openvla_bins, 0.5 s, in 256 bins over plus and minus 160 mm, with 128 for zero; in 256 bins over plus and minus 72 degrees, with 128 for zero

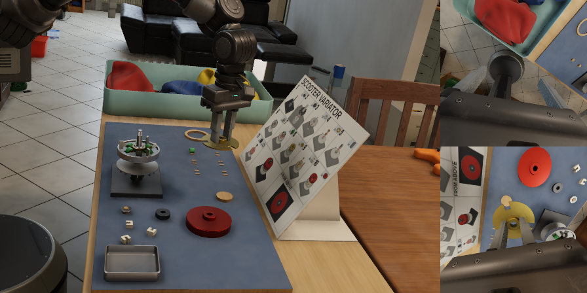R 2 -24 1183, -14 91 40, -77 16 -62, 26. L -356 -422 1589, -14 91 40, 52 41 -75, 110. Base. Camera 623, 13 -91 -40

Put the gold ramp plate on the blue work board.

138 179 150 128 128 128 50 128 128 128 128 128 128 255 128 128 128
